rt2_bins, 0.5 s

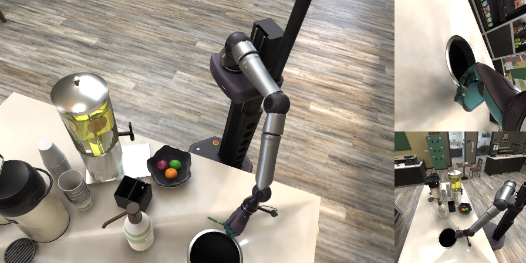R 354 597 21, 25 -28 -93, 75 66 0, 0, tips 18 35 107, 19 55 108, 7 44 67, -10 40 60, -21 40 54. Camera 735 869 1282, -30 -51 -81, -90 43 7

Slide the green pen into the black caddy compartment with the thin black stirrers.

0 128 128 155 128 128 128 255 128 128 128 128 128 128 128 128 129 127 129 129 128 128 129
